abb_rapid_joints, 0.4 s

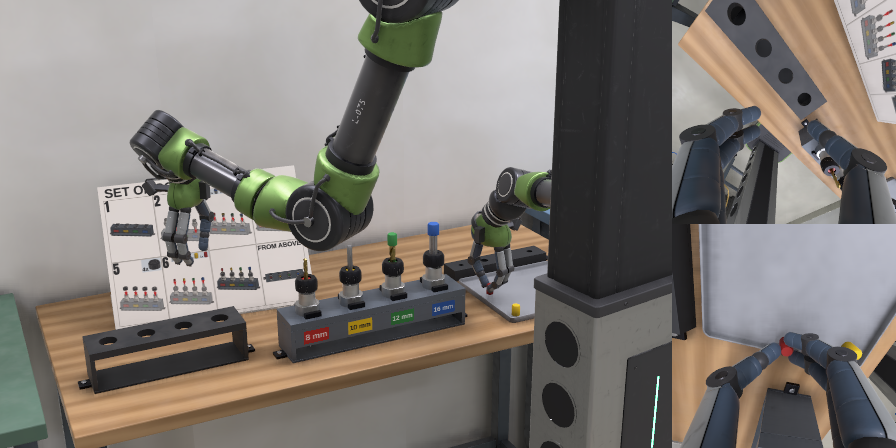R joints 9 -5 84 19 -43 150, 485 -256 863, 0 0 -100, -98 -20 0, 5, tips 0 -12 145, 12 9 146, -12 11 147. L joints 25 17 91 40 -96 110, 561 367 1057, 0 0 -100, 59 -80 1, 51, tips 0 35 146, 12 -33 146, -12 -33 147. Torso joints 821. Base. Camera -957 954 1690, 81 -47 -35, -51 -86 -3
T_ROB_R: MoveAbsJ [8.6,-4.7,84.2,19.3,-42.8,150.0], vmax, fine, tool0;
T_ROB_R: g_MoveTo 4.6;
T_ROB_R: Set_thumb [0.0,-11.6,145.1];
T_ROB_R: Set_index [11.5,8.8,146.5];
T_ROB_R: Set_middle [-11.5,11.4,147.0];
T_ROB_L: MoveAbsJ [25.0,16.5,91.0,39.7,-96.1,109.8], vmax, fine, tool0;
T_ROB_L: g_MoveTo 51.0;
T_ROB_L: Set_thumb [0.0,34.7,145.7];
T_ROB_L: Set_index [11.5,-33.3,146.4];
T_ROB_L: Set_middle [-11.5,-33.5,146.5];
Set_torso [821.0];
Set_base [0.0,0.0,0.0];

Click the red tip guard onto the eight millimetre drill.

T_ROB_R: MoveAbsJ [2.6,-1.1,94.4,18.7,-57.0,150.2], vmax, fine, tool0;
T_ROB_R: g_MoveTo 0.0;
T_ROB_R: Set_thumb [0.0,-6.7,143.3];
T_ROB_R: Set_index [11.5,5.3,145.3];
T_ROB_R: Set_middle [-11.5,6.4,145.3];
T_ROB_L: MoveAbsJ [25.0,16.6,90.9,39.6,-96.0,109.7], vmax, fine, tool0;
T_ROB_L: g_MoveTo 51.7;
T_ROB_L: Set_index [11.5,-33.5,146.4];
T_ROB_L: Set_middle [-11.5,-34.0,146.5];
Set_base [-0.1,-0.1,0.0];
